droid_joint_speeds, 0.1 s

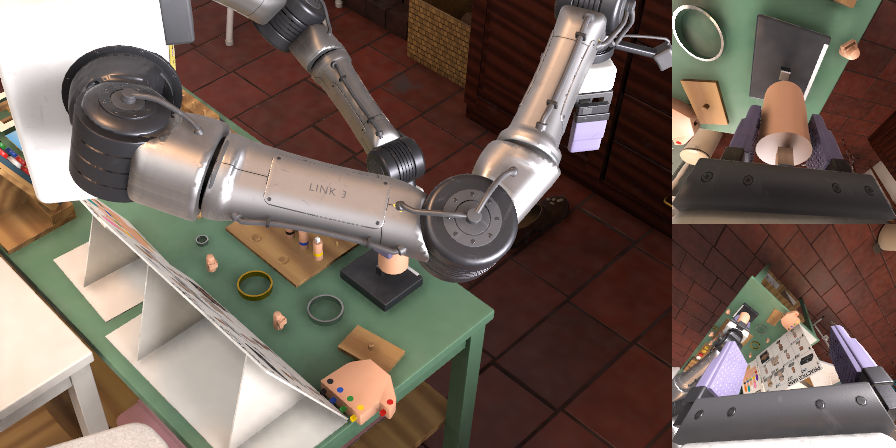R joints 75 21 -56 84 71 -115 54, 590 -122 560, 0 0 -100, 0 -100 0, 94. L joints 43 29 -88 88 47 -69 15, 417 123 124, 1 0 -100, 78 62 1, 49. Torso joints 623. Camera 157 -1082 1350, 9 71 -69, 99 -14 -2

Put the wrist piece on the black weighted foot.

[0.00, 0.00, 0.00, 0.00, 0.00, 0.00, 0.00, 0.00, -0.09, 0.02, -0.03, -0.07, -0.06, 0.12, -0.06, 0.58, 0.001]
